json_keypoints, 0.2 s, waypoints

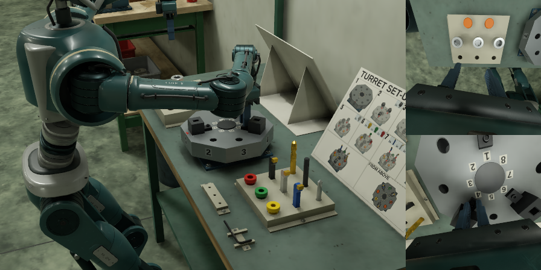R 505 -54 108, 0 0 -100, -1 100 0, 14. L 405 360 282, 0 0 -100, -22 -98 0, 54. Base. Camera -49 -1308 798, 28 84 -47, 94 -34 -4
{"right": {"points": [505.4, -53.6, 228.0, 505.3, -70.7, 108.0, 505.1, -36.9, 107.9]}, "left": {"points": [404.4, 360.2, 401.9, 396.7, 324.1, 281.9, 412.8, 396.1, 281.9]}, "base": [0.0, 0.0, 0.000]}

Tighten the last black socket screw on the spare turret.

{"right": {"points": [505.4, -53.6, 227.4, 505.3, -70.8, 107.4, 505.1, -37.0, 107.4]}, "base": [-0.2, 0.0, 0.000]}
